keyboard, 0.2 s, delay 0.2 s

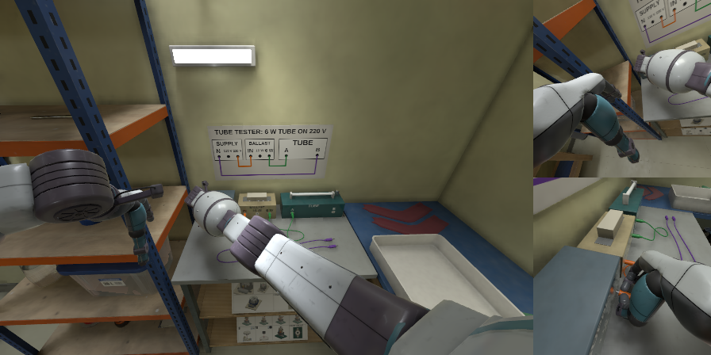R -205 711 782, -16 89 43, 98 18 -1, 0, tips 23 44 133, 27 69 136, 9 56 79. L -305 379 354, 0 100 0, 42 0 -91, 119, tips 21 14 152, 30 -130 154, 6 -130 154. Base. Head -25 31. Camera 743, 0 51 86, 100 0 0

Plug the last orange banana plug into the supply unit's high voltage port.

-
